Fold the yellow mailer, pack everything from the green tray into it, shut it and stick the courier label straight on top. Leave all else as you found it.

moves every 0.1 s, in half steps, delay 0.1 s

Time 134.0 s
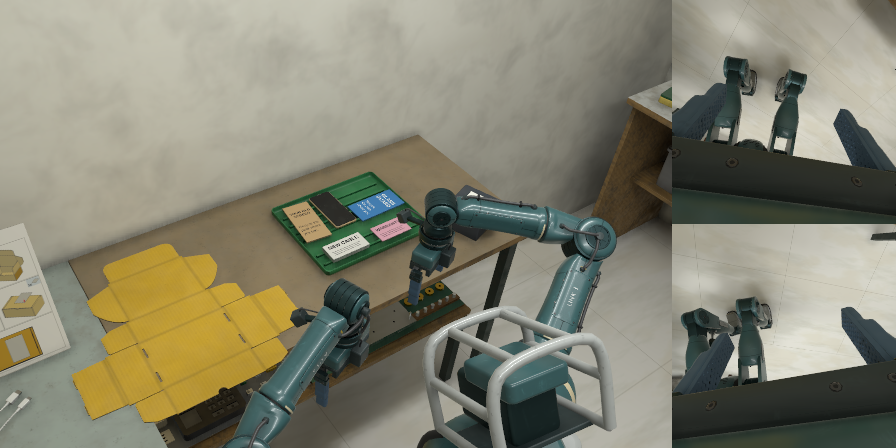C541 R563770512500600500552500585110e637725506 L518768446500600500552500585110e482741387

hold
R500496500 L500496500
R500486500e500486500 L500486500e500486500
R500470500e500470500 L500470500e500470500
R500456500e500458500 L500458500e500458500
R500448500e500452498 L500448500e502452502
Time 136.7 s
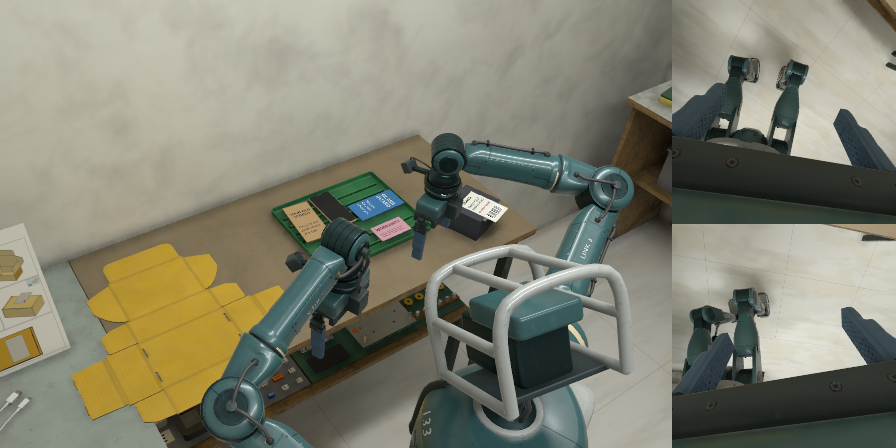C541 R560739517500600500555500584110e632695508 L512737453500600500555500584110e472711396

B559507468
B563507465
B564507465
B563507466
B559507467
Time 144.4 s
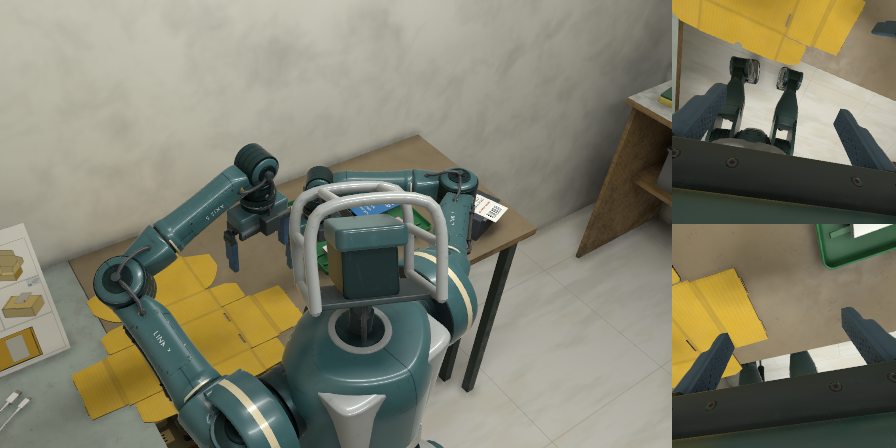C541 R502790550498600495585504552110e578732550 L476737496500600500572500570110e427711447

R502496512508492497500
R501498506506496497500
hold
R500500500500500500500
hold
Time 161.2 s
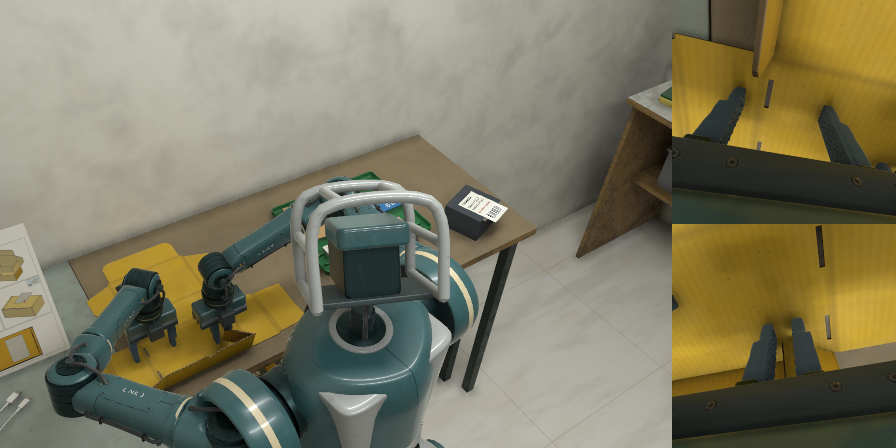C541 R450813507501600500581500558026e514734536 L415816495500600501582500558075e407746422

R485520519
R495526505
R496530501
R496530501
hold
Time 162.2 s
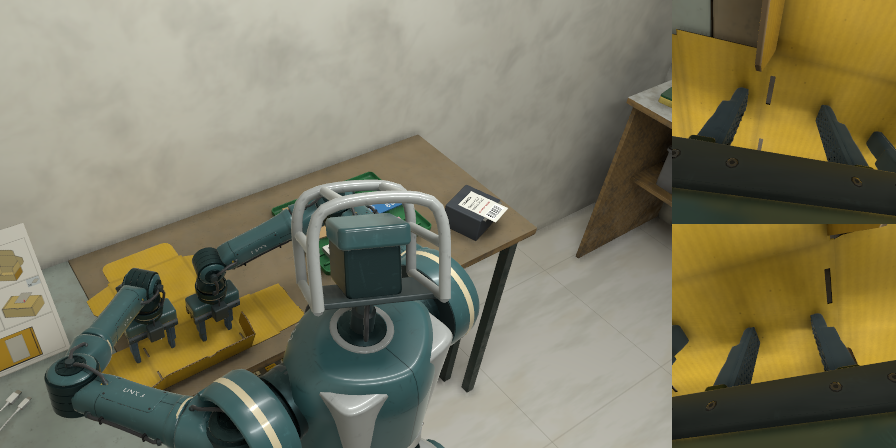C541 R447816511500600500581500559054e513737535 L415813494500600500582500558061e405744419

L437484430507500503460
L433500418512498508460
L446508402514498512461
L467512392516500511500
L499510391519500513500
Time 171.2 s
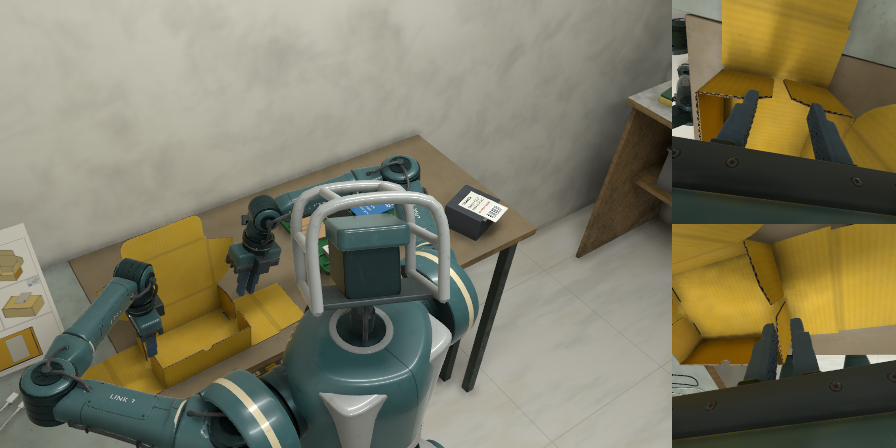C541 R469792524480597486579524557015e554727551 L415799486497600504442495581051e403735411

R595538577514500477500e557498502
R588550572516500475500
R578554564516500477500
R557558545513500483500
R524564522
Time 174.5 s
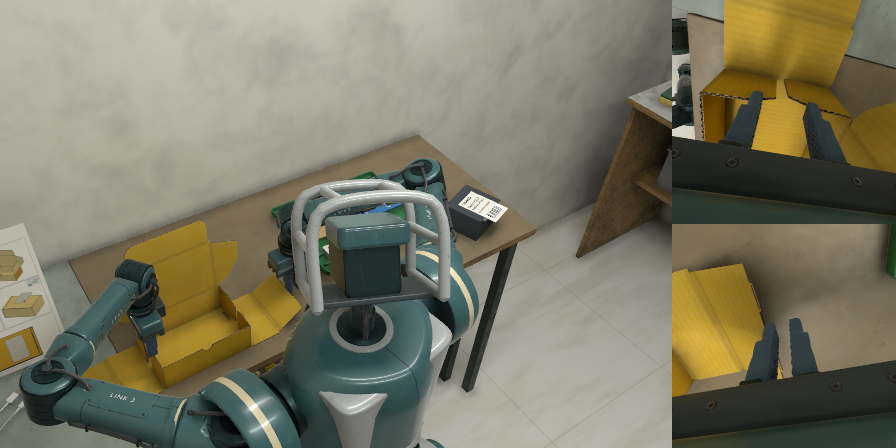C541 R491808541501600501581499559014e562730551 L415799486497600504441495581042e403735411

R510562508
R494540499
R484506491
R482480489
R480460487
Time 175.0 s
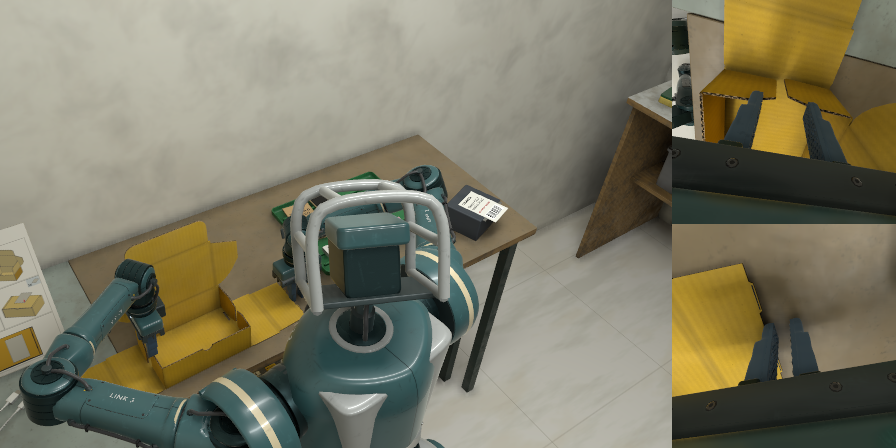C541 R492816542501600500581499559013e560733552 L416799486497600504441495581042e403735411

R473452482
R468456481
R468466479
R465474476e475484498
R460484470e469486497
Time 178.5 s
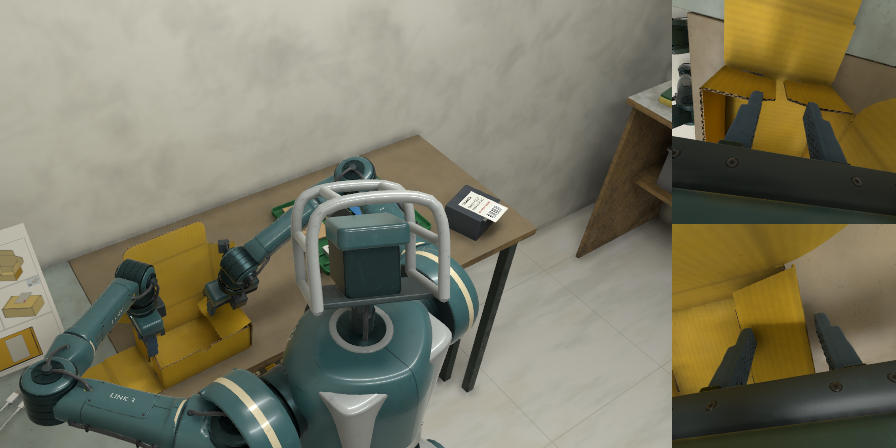C541 R451802518474590535580500560054e521724540 L416799486497600504441495581042e403735411

R490526504514500510500
R498528502505500503492
R503526506502500498500
R505524503499500496491
R505520505501500494500
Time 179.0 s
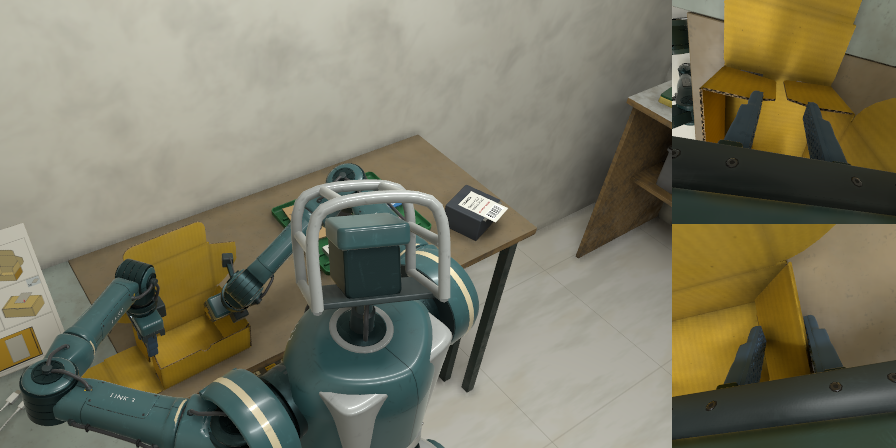C541 R451808519469585543580499560037e519727539 L416799486497600504441495581042e403735411

R503518504503500493490
R505516507505500491492
R505516507505500491490
R508516509507502491500
R508514509505502491490
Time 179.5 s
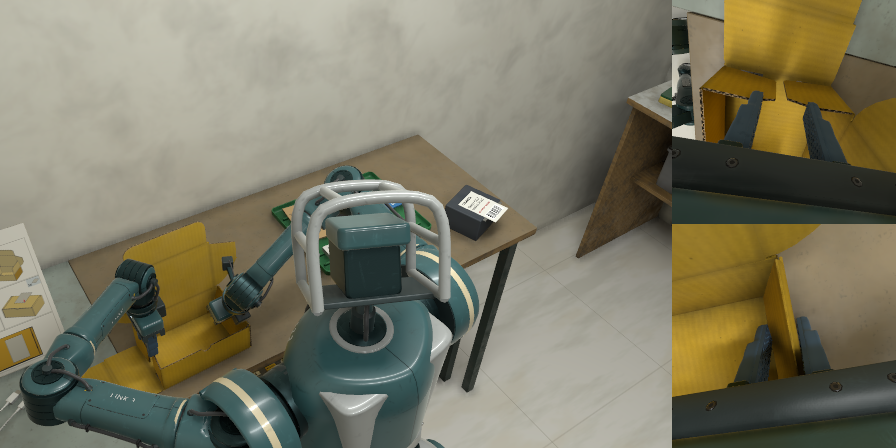C541 R452810521473585546580493560025e517727538 L416799486497600504441495581042e403735411

R507514507500502498490
R505512505497500505490
R503512506496500503491
R503516504
R503524504
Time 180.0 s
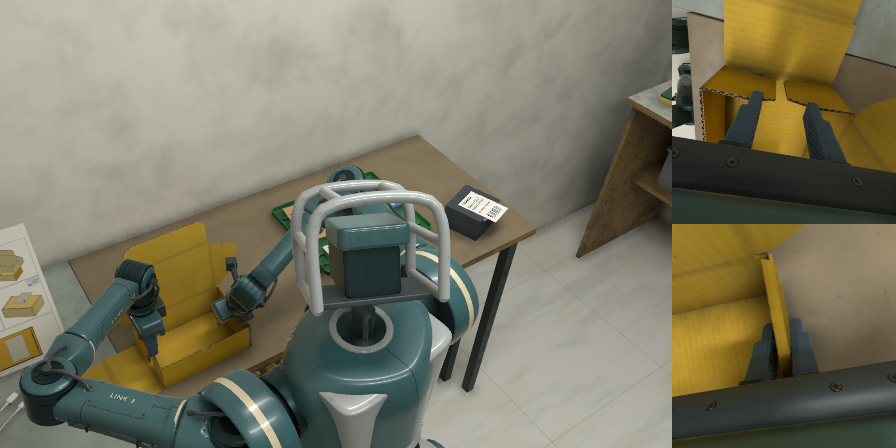C541 R453811521470585544580497560013e520728540 L416799486497600504441495581042e403735411

R505536503501502494495
R504540501
R502548500
R502554500
R500556500504500497496
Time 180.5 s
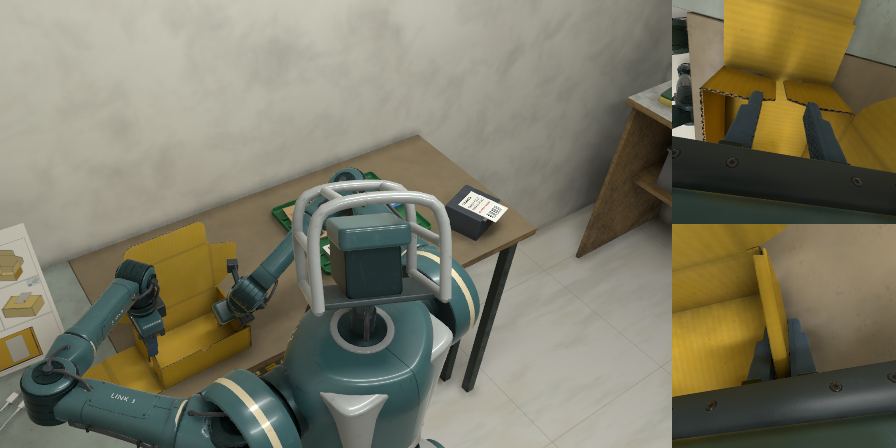C541 R454813521471586543580497560011e519730540 L416799486497600504441495581042e403735411

R500554502
R501552504508500499505
R494506503500500498500 L494506503500500498500
hold
hold
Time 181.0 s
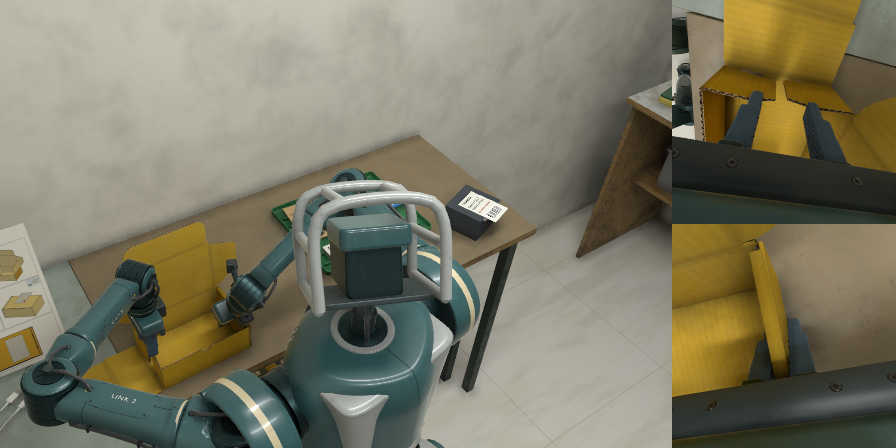C541 R453814521473588539580498560010e520730540 L415799487497600505441494581044e403735411

hold
hold
R499510504509502505490 L490488477498514500471
R497514507512502510500 L480470457496530499500
R499516508512502508500 L467468451496546499500
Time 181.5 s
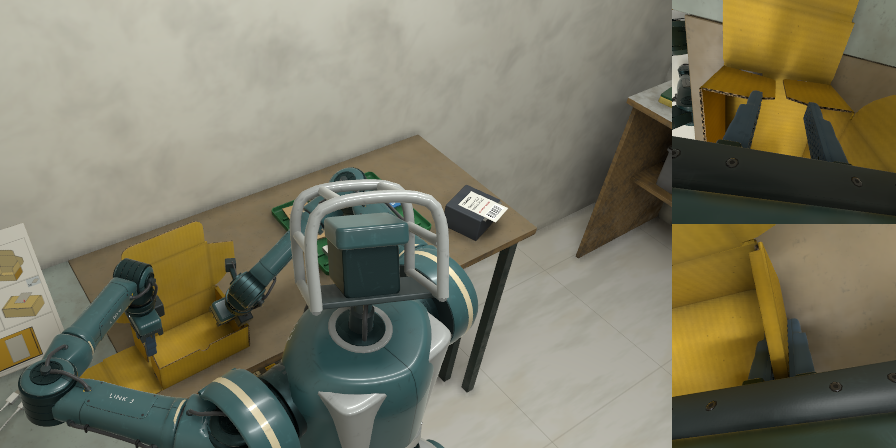C541 R453814521471587540580499560009e520730540 L414797483497600504447495585035e402733407

L460482454493556497500
L454496459493562497500
L451504462496562499500
L449512464496562501500
L448518468498562500500
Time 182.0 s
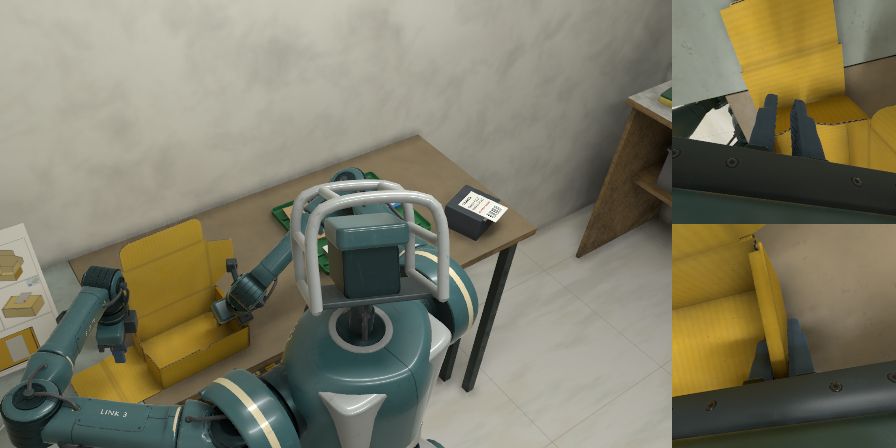C541 R453814521470587540580500560009e520730540 L403794472500600500497500600015e401733396

L448522468498562498500
L448524468500562500500
L448524470500564500500e500502478
L449524474500562500500
L450530478500554500500
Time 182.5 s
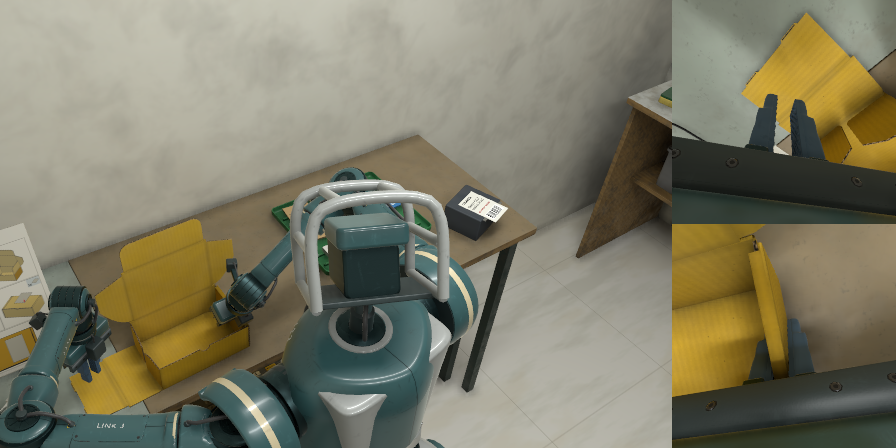C541 R453814521470587540580500560009e520730540 L389799463500600500552500585015e401735390

L453542478498548500500
L458552481500540500500
L467556485500530500500
L480538491500518500500
hold
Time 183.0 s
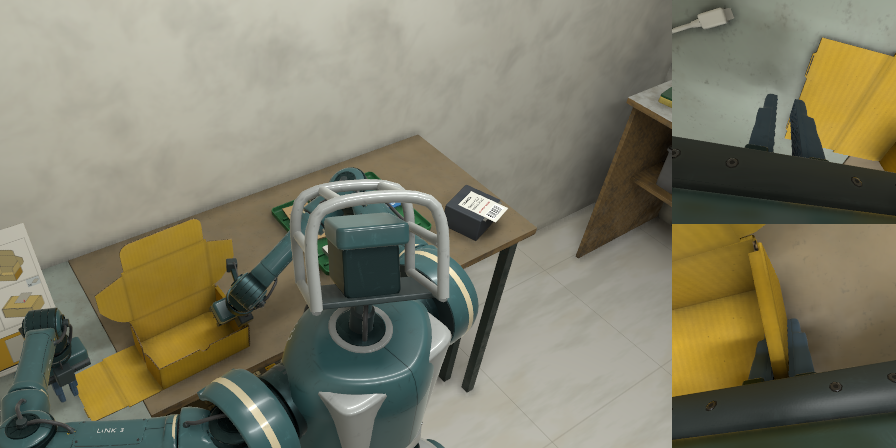C541 R453814521470587540580500560009e520730540 L378811458500600499580500561015e401739389

hold
R499518506
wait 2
L498502502
L499504504
hold
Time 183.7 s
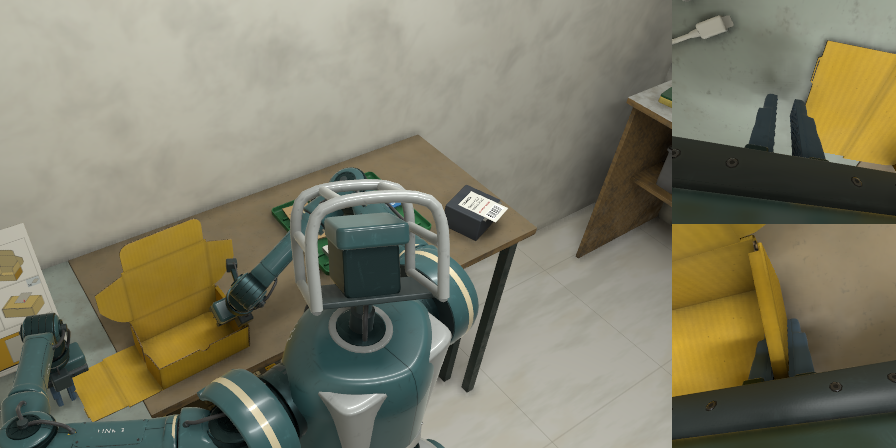C541 R453814521470587540580500560009e520730540 L378812458500600500580500560015e401739389

hold
hold
L502516500
L504530501500498500500
L504530501
L503522504
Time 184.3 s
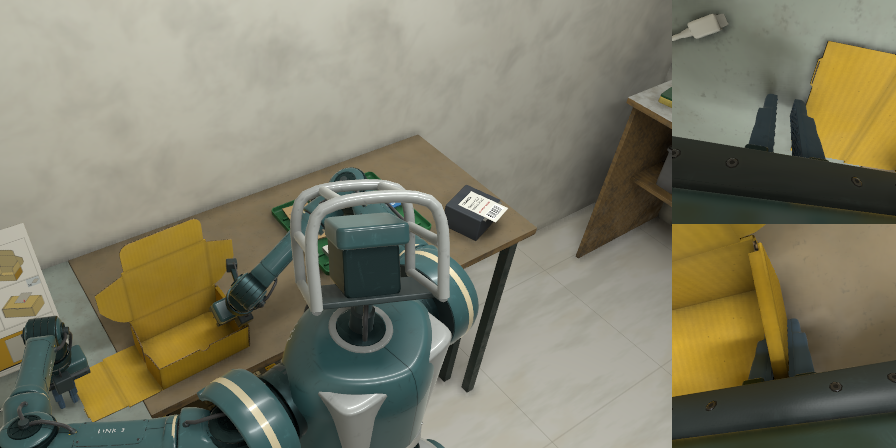C541 R453814521470587540580500560009e520730540 L379815458500600500580500560015e401741390

L505512507
L508506511
L508504511
L505500507
L505492503
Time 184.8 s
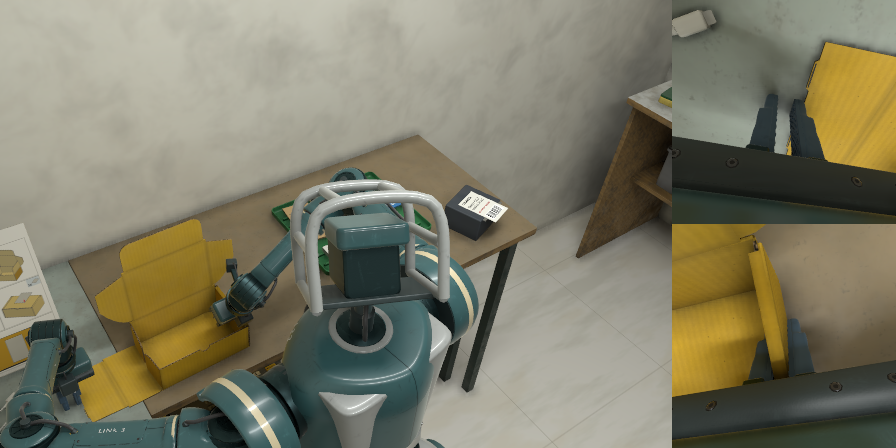C541 R453814521470587540580500560009e520730540 L380817459500600500580500560014e401741391

L505482505
L509470507
L516462509
L519460515
L517466515
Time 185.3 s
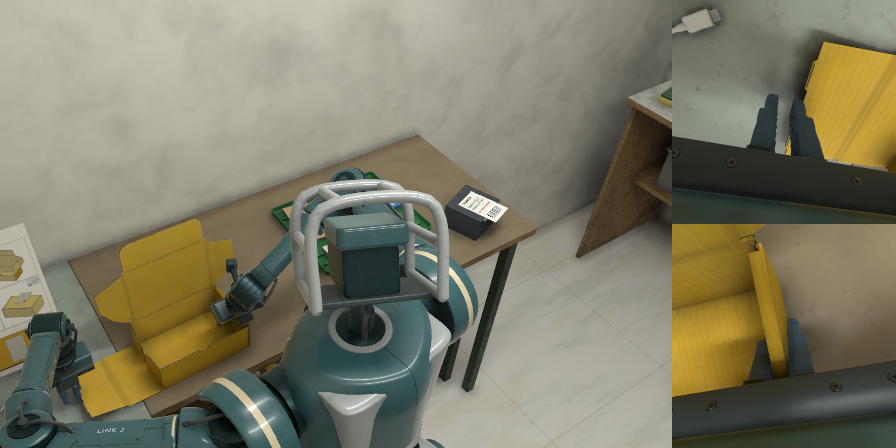C541 R453814521470587540580500560009e520730540 L381810460499600499580501561014e401738390

L498492500
L477522486
L477550484
L490562492e501518506
L505540503e500508510
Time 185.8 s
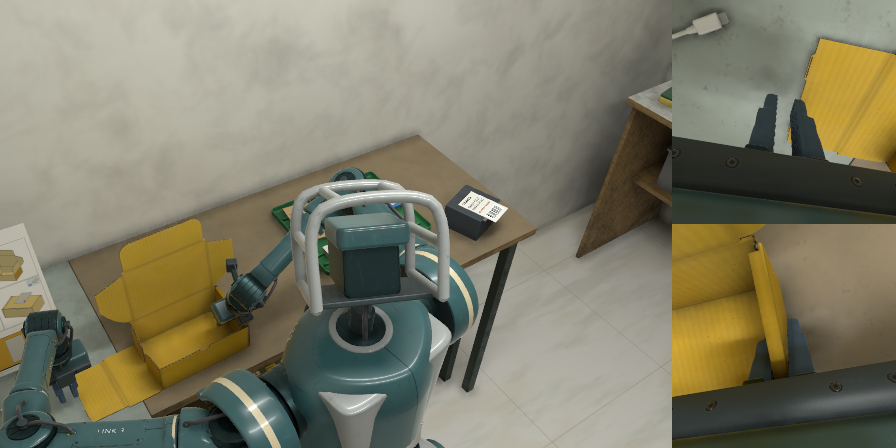C541 R453814521470587540580500560009e520730540 L379814458500600500580500560015e401741390

L512506512
L515478514
L515460514
L522454519
L529458525
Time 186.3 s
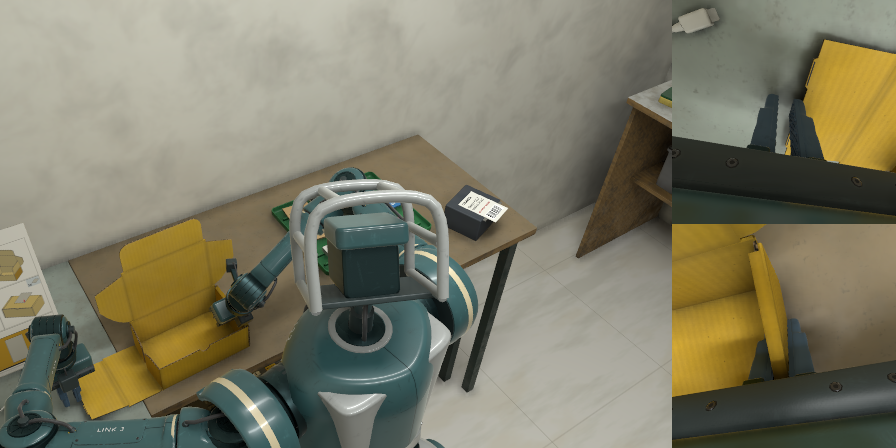C541 R453814521470587540580500560009e520730540 L381811460499600499580501561013e401738390

L533468527
L538474530
L542486531
L542498531501502496517
L528512522
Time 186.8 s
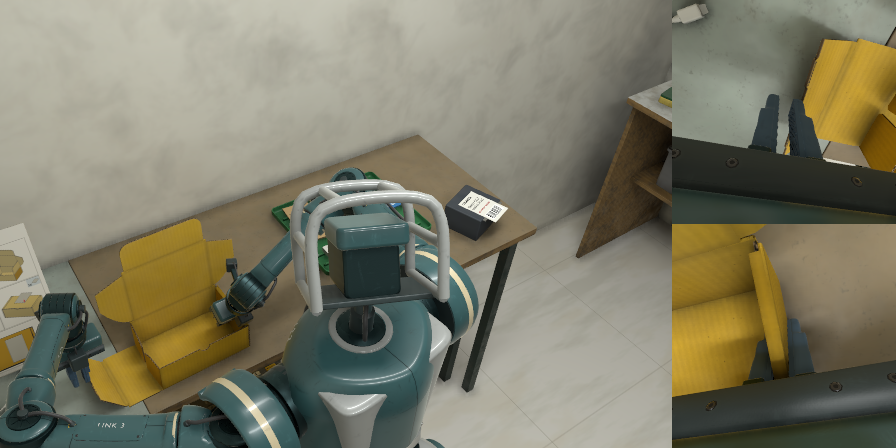C541 R453814521471587540580500560009e520730540 L388802465499600499580501560015e401736393

L510514510502500498524
L500512502
L496510501500500500520
L493508497
L493508495500500500519
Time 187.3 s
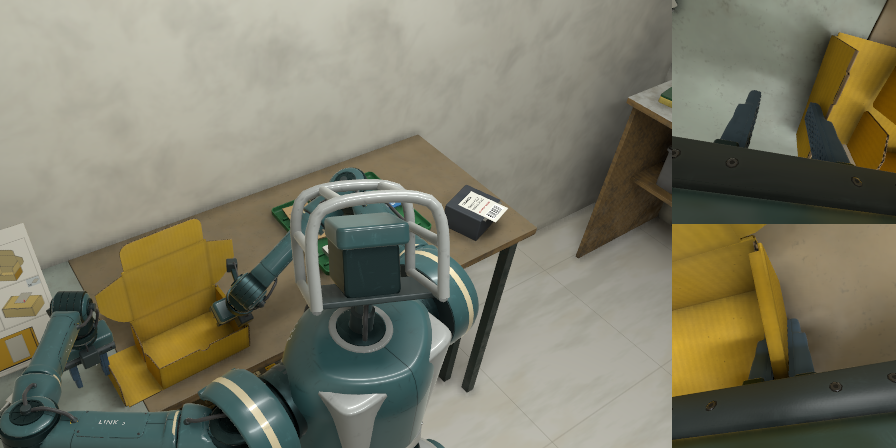C541 R453814521471587540580500560009e520730540 L390805467500600500580500560055e401737394

L491508493
L491506493
L493504495
hold
hold
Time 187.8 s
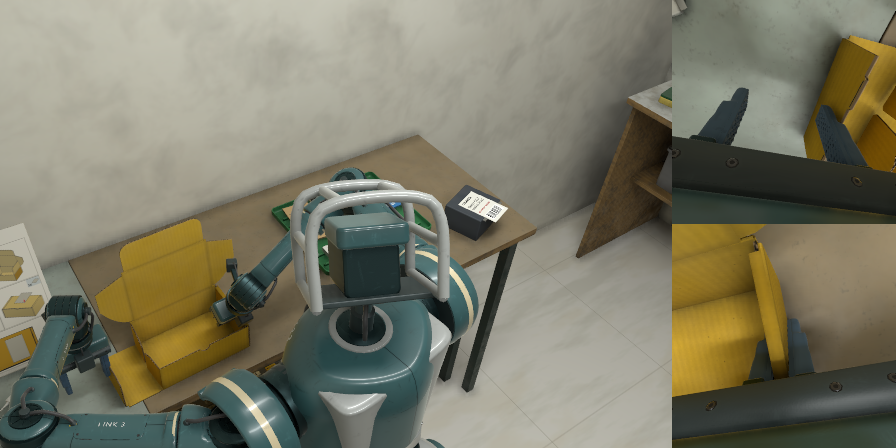C541 R453814521471587540580499560009e520730540 L388805465500600500580500560070e401737393

hold
L505482507
L513462514
L522454523
L529458527
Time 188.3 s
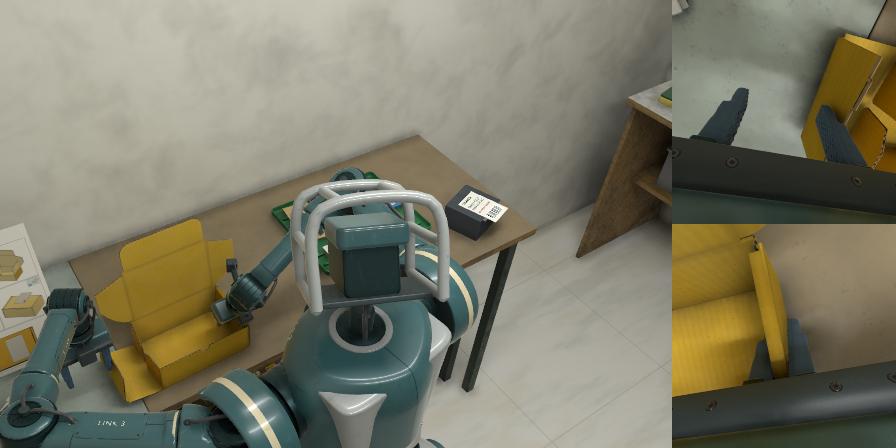C541 R453814521470587540580500560009e520730540 L391799467500600500580500560070e401735394

L538464534
L545470539
L550482542e503486538
L550494544502500500500
L549504548512500508500
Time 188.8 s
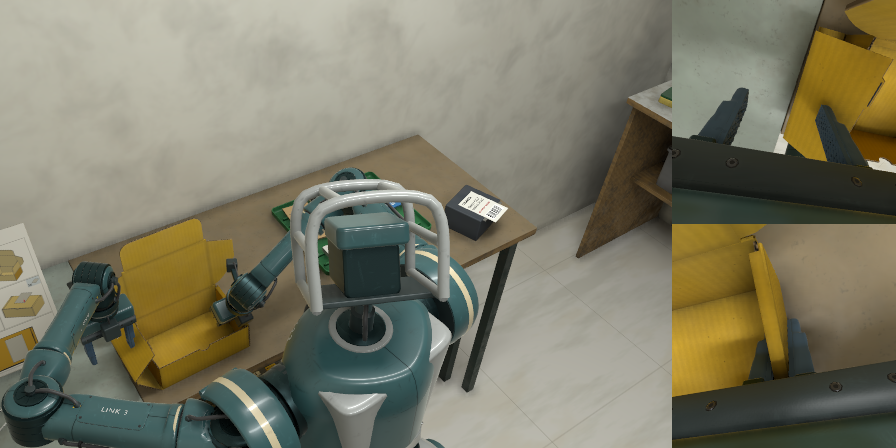C541 R453814521471587540581499559009e520730540 L403792477500600500580500560070e401732402

L546514553521500515500
L537522548523500518500
L525528540521500517495
L515528530523500516500
L508530523523500516500
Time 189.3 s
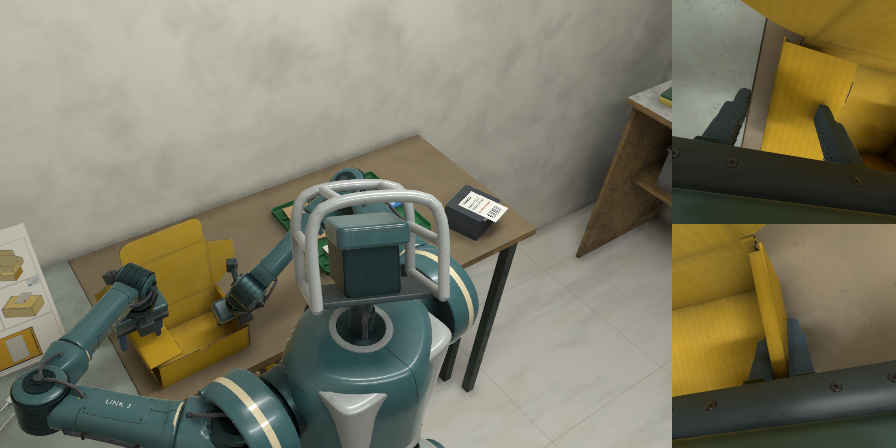C541 R453814521471587540581499559009e520730540 L413797489485597520580500560065e402734406

L505530519523500518500
L503530520523500518490
L501528516525500518500
L498526513523500516491
L499524508514500510500
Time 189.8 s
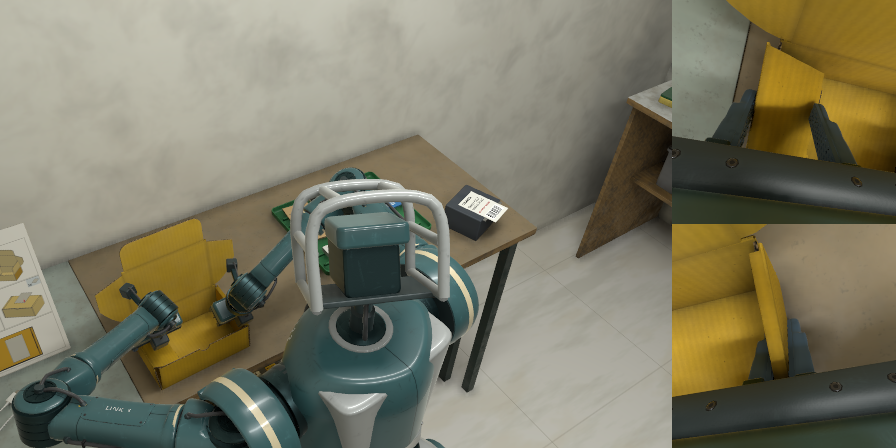C541 R453814521471587540580499559009e520730540 L414804493470586540580500560048e402740403

L498524502505500503491
L495522497498500502500
L495524497496502503491
L493520497497500505500
L495518497495500505490
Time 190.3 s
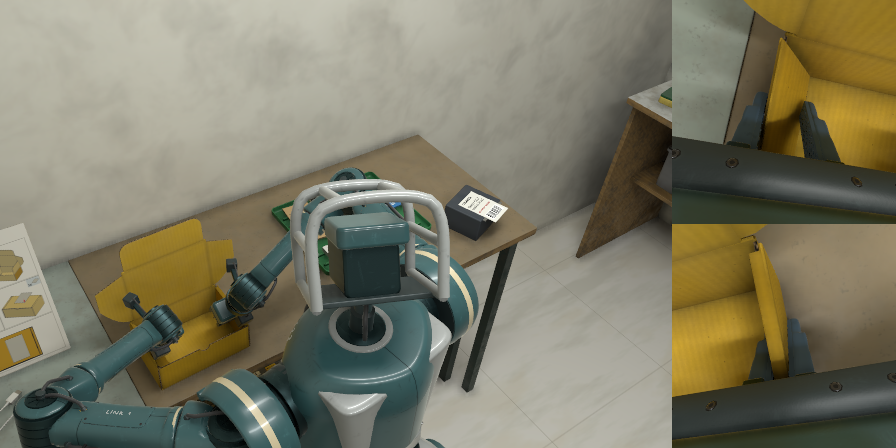C541 R453814521471587540580499559009e520730540 L413808492466584542580502560033e402743403

L493520495493500505492
L493520495493500505490
L493520493491500508500
L491518493493498505490
L491514493498498498482
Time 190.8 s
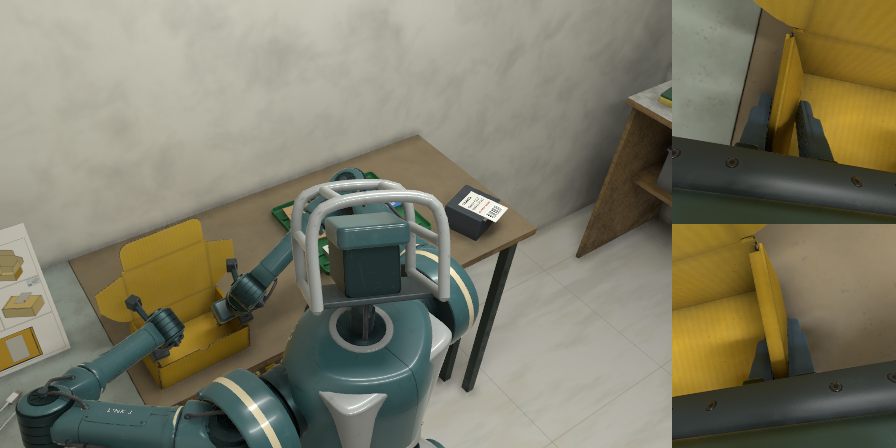C541 R453814521471587540580500559009e520730540 L411810491462584539580509559024e402743404

L493512495503500493500
L495510497
L496512499
L496522501
L496534501
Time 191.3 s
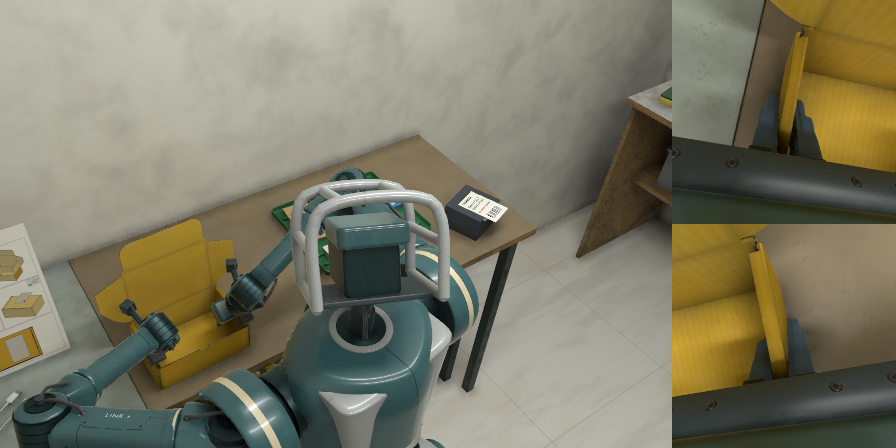C541 R453814521471587540580499560009e520730540 L410811490466584542581503559011e402744401

L496542501494498503496
L496548499494498501500
L496552499
L495554497
L496550499
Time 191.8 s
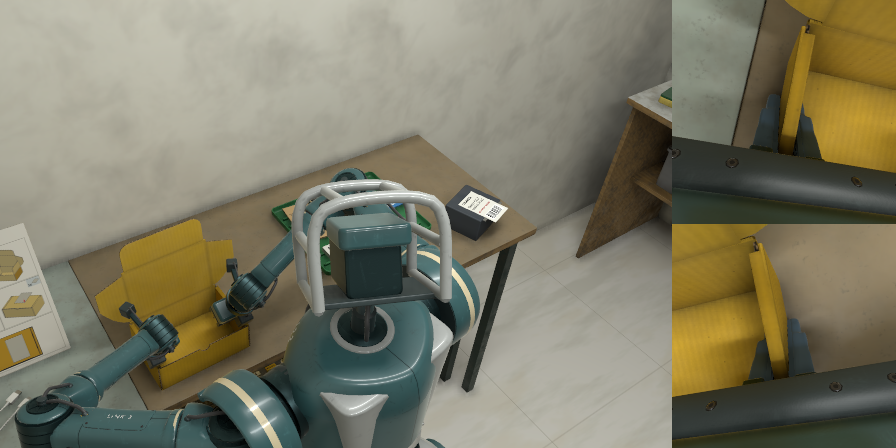C541 R453814521470587540580500560009e520730540 L410813490467585541580503560010e402745402

hold
hold
hold
L496548499
R499512506511500504523 L496536499498500502522
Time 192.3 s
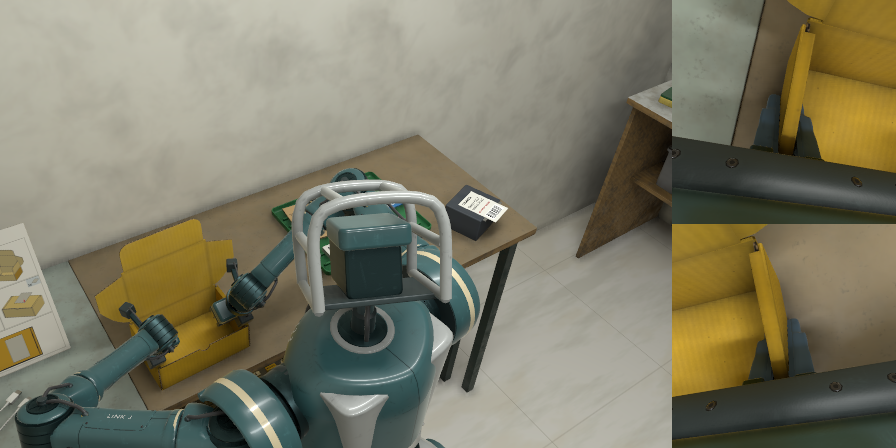C541 R453814521470587540580500560009e520730540 L410813490467585541580503560010e402745402

R499502508 L498512500502500498500e499498496
R503492506 L500494500506498499500e499494492
R506484499 L502482498507498503500e498492488
R513460483502500502500 L510464486502500502500
R520426464496500499500 L520440474496500499500
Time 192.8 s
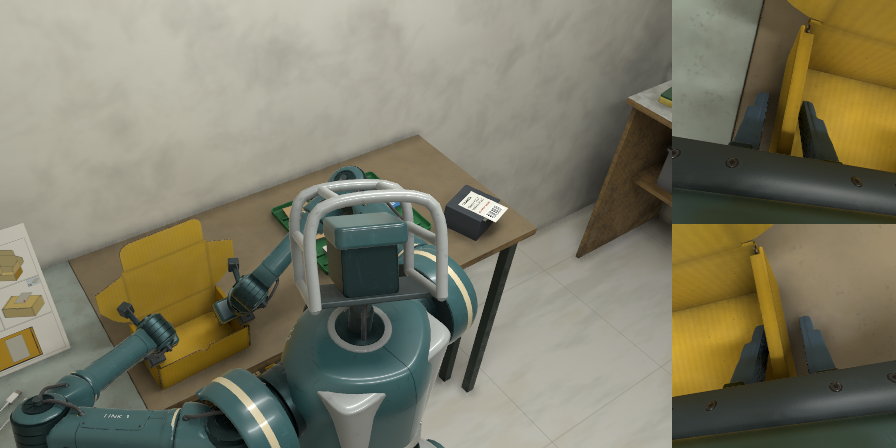C541 R455809520470585543580499560032e521727540 L412810489469586541580500560032e401742399

R529416454489506494500 L524430461491500493500
R538426461483514493500 L520432452488500492500
R545444476474526492500 L507444436481500487500
R549462489468536493500 L493460416474500480500
R550472495466542494500 L483472401470500477500
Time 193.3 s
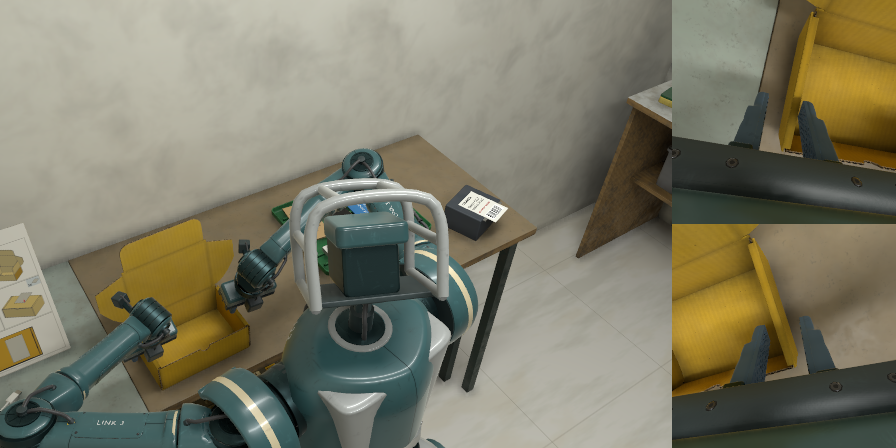C541 R465792512481593530589504544032e529718543 L415794473478593529580500560032e401733388

R550474493466544494500 L476476397467500475500
R537480493473536495500 L474476395465500474500
R518490497485518496500 L473472393465500474500
L482476418474500480500
L491488459486500490500
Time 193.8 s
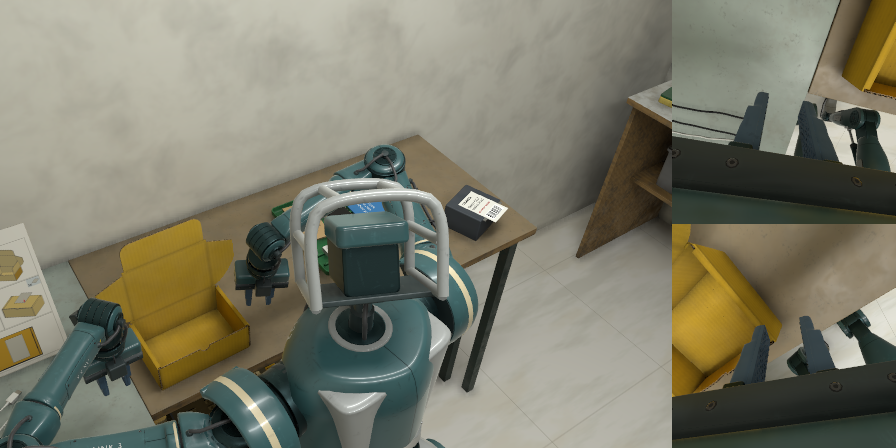C541 R472787511490598515598507520032e537718546 L408787447499600502580500560032e404730371

L498498490495500497500
L500500500
R500502500
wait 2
R502502500 L500500498
hold
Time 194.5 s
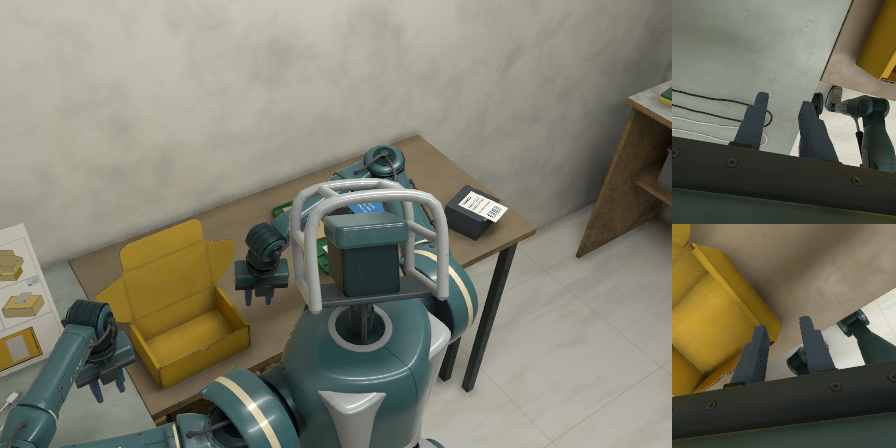C541 R472788511490598515598507521032e537718546 L408786446500600500580500560032e404730371

hold
hold
B500498501
B500494506
R502500502 B501488513
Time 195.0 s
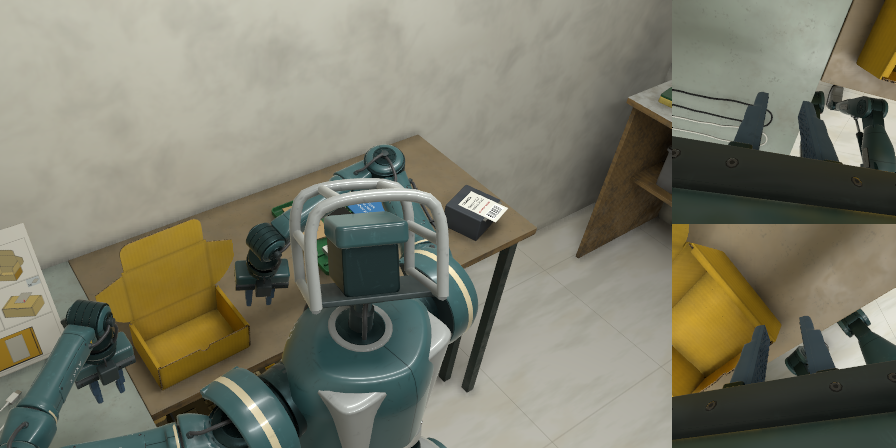C541 R473788511490598515597507521032e537719547 L409786446500600500580500561032e406730371

B502482521
B502476527
B502471531
B503467535
B503466538
